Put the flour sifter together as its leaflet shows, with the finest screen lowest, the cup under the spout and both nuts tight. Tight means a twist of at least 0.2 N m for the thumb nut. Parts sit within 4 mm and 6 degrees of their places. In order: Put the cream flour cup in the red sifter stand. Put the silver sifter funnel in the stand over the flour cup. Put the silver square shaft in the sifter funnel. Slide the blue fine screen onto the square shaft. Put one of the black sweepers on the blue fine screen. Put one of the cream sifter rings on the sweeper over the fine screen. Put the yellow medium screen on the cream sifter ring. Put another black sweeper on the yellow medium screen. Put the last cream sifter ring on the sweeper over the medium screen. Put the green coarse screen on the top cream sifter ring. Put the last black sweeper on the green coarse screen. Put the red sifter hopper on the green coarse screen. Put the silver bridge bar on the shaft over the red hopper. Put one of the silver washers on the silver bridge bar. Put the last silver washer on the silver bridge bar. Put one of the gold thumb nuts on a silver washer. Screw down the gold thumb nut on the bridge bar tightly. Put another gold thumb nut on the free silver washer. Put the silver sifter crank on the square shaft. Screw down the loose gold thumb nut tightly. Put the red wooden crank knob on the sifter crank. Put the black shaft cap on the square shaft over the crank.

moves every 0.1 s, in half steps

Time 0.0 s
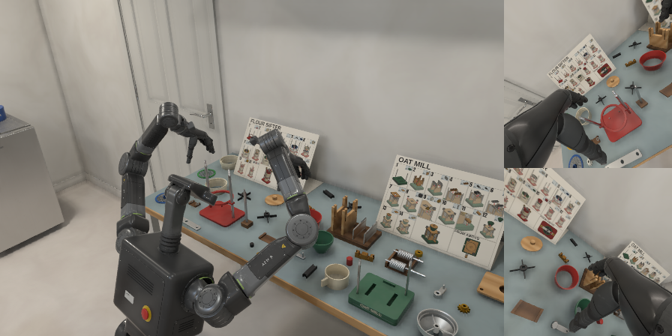C527 R524685573501600500571499571096t515488623i521606624m504606625r487607622l472604602e526684496 L439673611499600499429499430096t515512623i521394624m504394625r487393622l472396602e371679612

R500498498 L500498498
R499492496 L499492496
R495480493e493480493 L495480493e499486496
R493464493502500498500e488460484 L493466491502500498500e495472493
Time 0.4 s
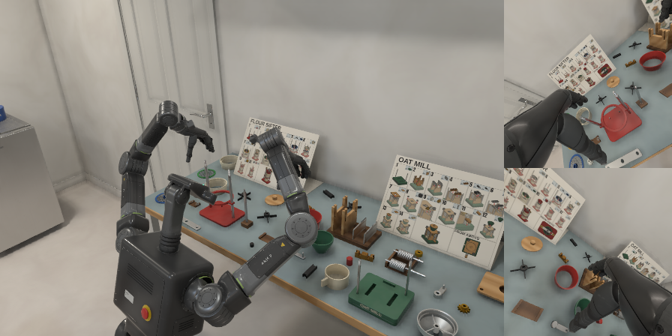C527 R524683573501600500571500571096t515488623i521606624m504606625r487607622l472604602e525683496 L439671611499600499429499430096t515512623i521394624m504394625r487393622l472396602e371678612

R493450491e485446481 L493454491e497462493
R497446493e482442485 L495448493e501458494
R501442496e478438486 L499442496500500500500e507452491
R500448498e478440488 L502446498e506454491
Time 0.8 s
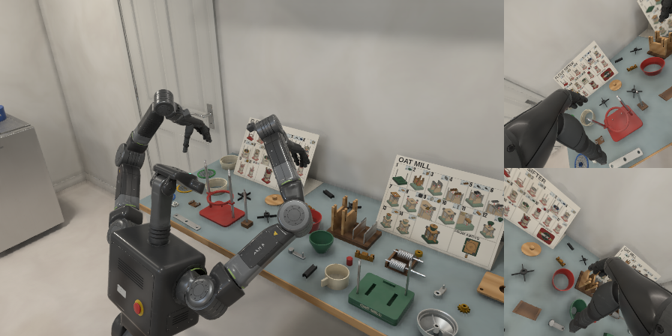C527 R523670572502600501571498571096t515488623i521606624m504606625r487607622l472604602e521670492 L438659610500600500428500430096t515512623i521394624m504394625r487393622l472396602e371669610

R500454498e481448489 L502452498e503458492
R500454498e483448491 L500452498e503460492
R500452498e481448491 L500452498e501460492
R500454498e483450493 L500454498e503460492
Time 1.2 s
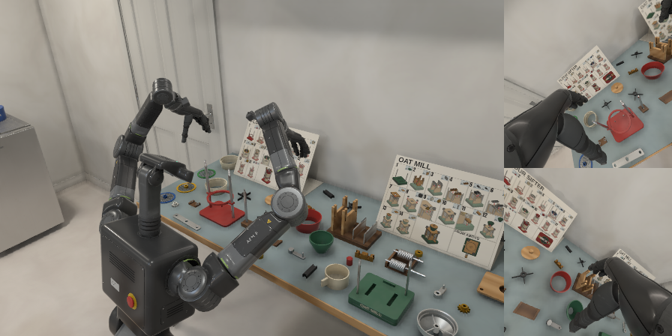C527 R523661572502600500571499571096t515488623i521606624m504606625r487607622l472604602e517658490 L438650610500600500428500430096t515512623i521394624m504394625r487393622l472396602e371659608

R500456498e483450493 L500456498e501460492
R502456498e483452493 L500456498e501460492
R502460498e487456494 L500460498e501464494
R500460498e486454496 L502458498e503462492
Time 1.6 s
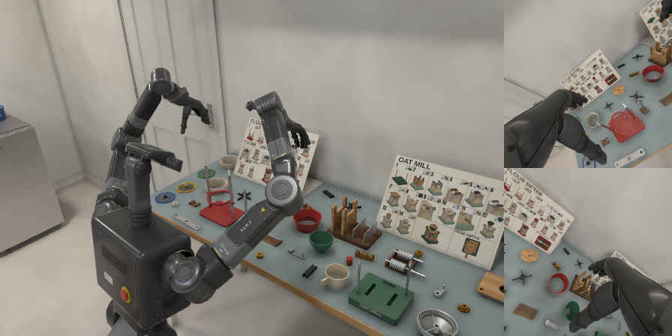C527 R523653572502600500571499571096t515488623i521606624m504606625r487607622l472604602e514648489 L438641610500600500429500430096t515512623i521394624m504394625r487393622l472396602e372651606

R500458500e485452496 L502456498e503460492
R500460498e484454497 L502458498e503462492
R502464498e486460498 L502464498e503466494
R502464498e488462500 L502466500e503468494
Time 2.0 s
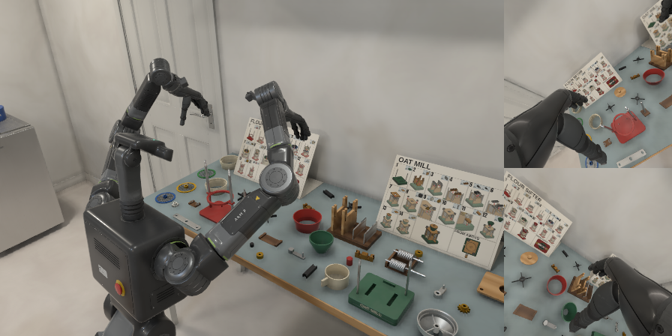C527 R523645572502600500571499571096t515488623i521606624m504606625r487607622l472604602e510638488 L439633611500600500429500430096t515512623i521394624m504394625r487393622l472396602e372643605

R502466498500500500500e488462500 L502466500500500500500e503468494
R502472498e490464498 L502470498e503470496
R502480500500500500500e494468497 L502478498500500502500e498476500
hold
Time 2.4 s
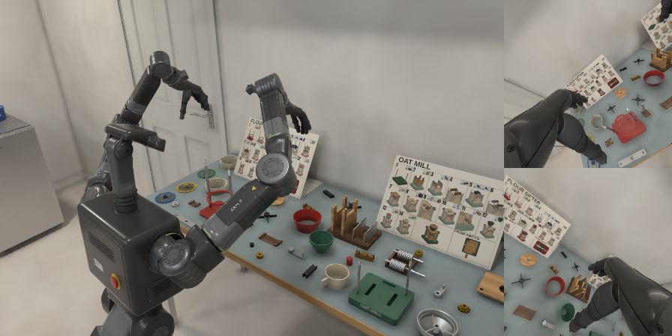C527 R524640573501600500571499571096t515488623i521606624m504606625r487607622l472604602e509631487 L439628611499600500429499430096t515512623i521394624m504394625r487393622l472396602e372637604

R500498498 L500496498500500500500
hold
hold
R499494496
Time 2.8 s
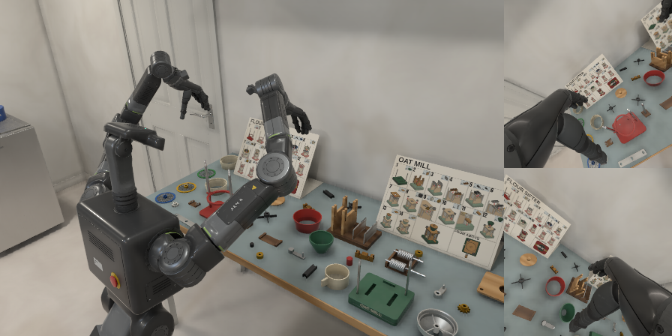C527 R524640573501600500571499571096t515488623i521606624m504606625r487607622l472604602e509630487 L439628612499600499429499430096t515512623i521394624m504394625r487393622l472396602e372637604

hold
hold
Ri501500500r500494501l500499500
Ri502500500m501500500r500467498l502482507 L500498498
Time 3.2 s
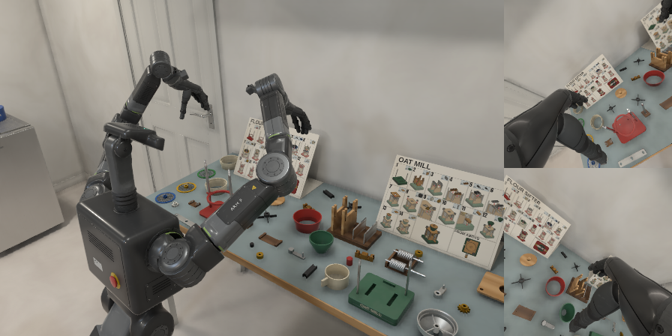C527 R524640573501600500571499571096t515488623i522605624m504606625r487603622l472603603e509630487 L439628611499600499429499430096t515512623i521394624m504394625r487393622l472396602e372637604

Rm502500500r502438474l505451500
Ri502500500r502444453l507437475
Rr503468451l505454452
Rr502492471l503482460
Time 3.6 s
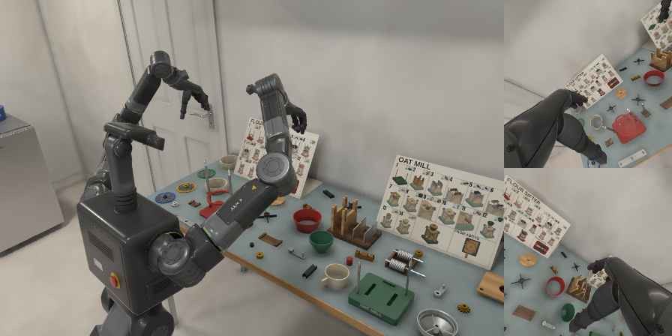C527 R524640573501600500571499571096t515488623i524605624m506606625r490540575l478537572e509630487 L439628612499600499429499430096t515512623i521394624m504394625r487393622l472396602e372637604

Rl501500479
Rr500500498l501500496
R499500494500502500500t500505501i500492501m500495500r500501496l500501497
R500508488502506500500t500510501i500486501m500489500
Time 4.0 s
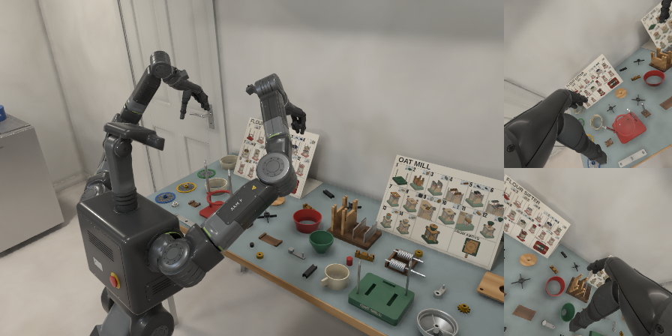C527 R524640573501600500571499570096t515490624i524601625m506604625r490540568l479538561e509630487 L439628612499600499429499430096t515512623i521394624m504394625r487393622l472396602e372637604

R503518478506512501500t500511501i500486501m500488500l500501498
R505528470510518504500t500513500i500489500m500488500
R506536462512522504500t500512500i500489500m500488500
R507544455514526502500t500513500i500489500m500488500
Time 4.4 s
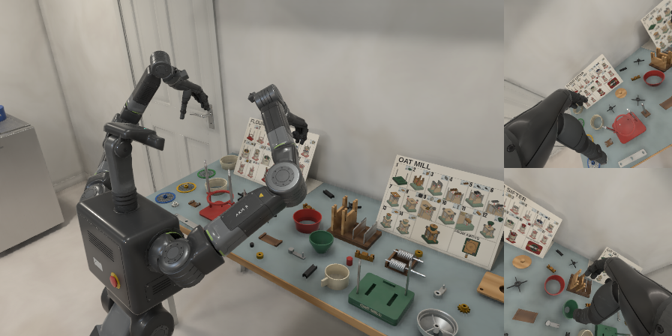C527 R525647567500600507580496560065t515506624i524584626m506588625r490540566l479539560e514634480 L439628612499600499429499430096t515512623i521394624m504394625r487393622l472396602e372637604

R506546450514530502500t500514500i500489500m501488500
R506548450514530502500t500512500i500489500m501488500
R506548452514530502500t500510500i500495500m500489500
R506552452515530504500t500502500i500495500m500495500
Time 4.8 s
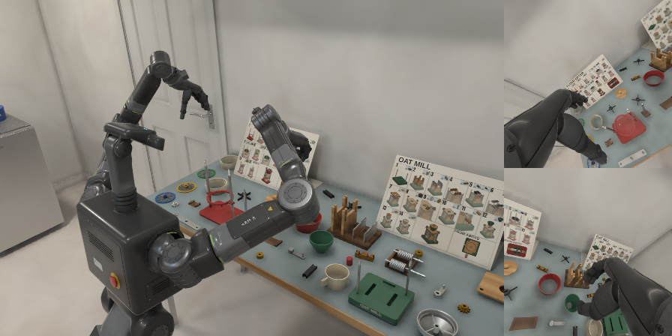C527 R527658558501598518591491540039t515520624i524574626m506573625r490540566l479539559e521640468 L439628611499600499429499430096t515512623i521394624m504394625r487393622l472396602e372637604

R506552452515530504500t500502500m500497500
R506550452514530504500
R504548452514530502500t501510498i499494498m500494498r500500498l500500499
R504548452514532502500t500502500i500500499m500499500r499500500l501500500
